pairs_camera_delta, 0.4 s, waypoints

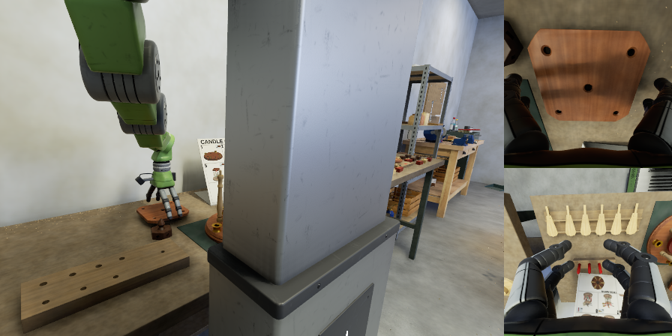R 318 -71 1006, -5 97 22, -74 11 -66, 46, tips 18 -31 147, 18 31 146, -18 31 146, -18 -31 146. L -326 152 929, -4 97 22, -66 -19 72, 126, tips 18 97 130, 18 -97 132, -18 -97 132, -18 95 133. Base. Camera 1160, 5 -97 -22

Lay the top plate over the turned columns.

R: position x=+0 y=+0 z=+0 rotation rx=+0.0 ry=+0.0 rz=+0.1 grip=+1 thumb thumb_x=+0 thumb_y=-1 thumb_z=+0 index index_x=+0 index_y=+0 index_z=+0 middle middle_x=+0 middle_y=+0 middle_z=+0 ring ring_x=+0 ring_y=+0 ring_z=+0 | L: position x=+0 y=+5 z=+1 rotation rx=+0.6 ry=-0.4 rz=-0.2 index index_x=+0 index_y=+0 index_z=+0 middle middle_x=+0 middle_y=+0 middle_z=+0 ring ring_x=+0 ring_y=+2 ring_z=-1 | base forward=+0 left=+0 turn_left=+0.0
